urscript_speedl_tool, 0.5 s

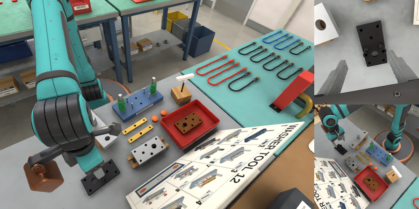R -156 488 171, 0 100 -1, 64 0 -77, 72. Camera 575, 5 77 63, 100 -6 0

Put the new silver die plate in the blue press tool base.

speedl(in_tool([0.137, 0.037, -0.012, 0.02, -0.30, 0.07]), a=5)
rq_move(88)
